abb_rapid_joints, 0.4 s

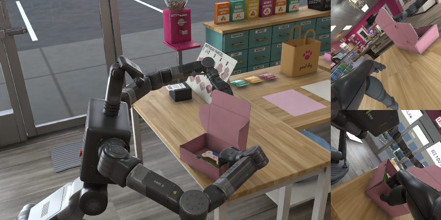R joints 83 40 -58 79 127 -89 -91, 527 -127 821, 3 42 -91, -57 76 33, 8, tips 15 34 126, 21 56 126, 4 57 126, -12 58 122, -28 59 109. L joints 110 51 -86 51 137 -81 -72, 636 338 890, 8 -25 -97, -30 92 -26, 96, tips 15 12 123, 21 -104 125, 4 -107 126, -13 -107 121, -28 -104 102. Torso joints 127. Base. Camera 152 -1347 1738, 10 89 -45, 99 -14 -5
T_ROB_R: MoveAbsJ [83.3,40.1,-57.8,79.3,126.8,-88.7,-90.8], vmax, fine, tool0;
T_ROB_R: g_MoveTo 7.9;
T_ROB_R: Set_thumb [14.8,33.5,125.7];
T_ROB_R: Set_index [21.0,56.3,126.5];
T_ROB_R: Set_middle [3.9,56.5,126.1];
T_ROB_R: Set_ring [-12.4,57.7,122.1];
T_ROB_R: Set_little [-28.1,58.8,109.5];
T_ROB_L: MoveAbsJ [110.0,51.1,-86.0,51.1,136.7,-81.5,-72.3], vmax, fine, tool0;
T_ROB_L: g_MoveTo 96.0;
T_ROB_L: Set_thumb [14.8,12.3,122.9];
T_ROB_L: Set_index [21.4,-104.0,124.8];
T_ROB_L: Set_middle [4.4,-106.5,125.8];
T_ROB_L: Set_ring [-12.8,-106.6,121.4];
T_ROB_L: Set_little [-28.1,-104.2,102.4];
Set_torso [127.3];
Set_base [0.0,0.0,0.0];

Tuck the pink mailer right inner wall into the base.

T_ROB_R: MoveAbsJ [83.3,40.1,-57.8,79.2,126.8,-88.8,-90.8], vmax, fine, tool0;
T_ROB_R: g_MoveTo 0.0;
T_ROB_R: Set_thumb [19.8,70.9,106.9];
T_ROB_R: Set_index [19.0,34.3,116.9];
T_ROB_R: Set_middle [4.8,47.2,120.4];
T_ROB_R: Set_ring [-11.6,50.7,119.5];
T_ROB_R: Set_little [-27.3,56.2,108.6];
T_ROB_L: MoveAbsJ [110.0,51.0,-86.0,51.0,136.7,-81.5,-72.3], vmax, fine, tool0;
T_ROB_L: Set_thumb [15.6,12.1,123.0];
T_ROB_L: Set_index [21.4,-105.9,124.7];
T_ROB_L: Set_middle [4.5,-106.7,125.7];
T_ROB_L: Set_ring [-12.7,-106.1,121.4];
T_ROB_L: Set_little [-28.6,-104.2,102.6];
Set_base [0.1,0.0,0.0];
